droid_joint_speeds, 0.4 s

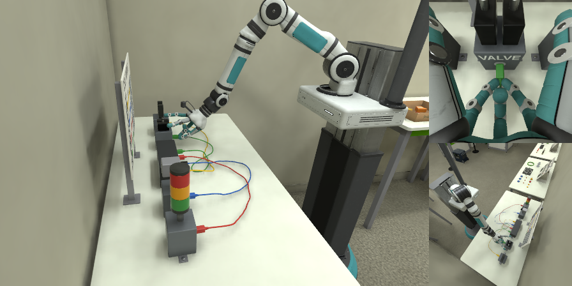R joints 20 52 106 -35 -25 162, 696 -170 49, 70 0 -71, -57 -59 -57, 88, tips 0 -125 122, 111 -36 130, 6 7 147, 12 -17 93, -9 -3 147. Torso joints 795. Base. Camera 838 958 597, -23 -86 -46, -97 24 5

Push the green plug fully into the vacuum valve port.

[-0.01, 0.00, -0.02, -0.02, 0.02, 0.03, 0.47, 0.000, 0.000, 0.000, 0.000, 0.000, 0.000, 0.000, 0.000, 0.000, 0.000, 0.000, 0.000, -0.002, 0.003, 0.000, 0.000, 0.000, 0.000, 0.000]
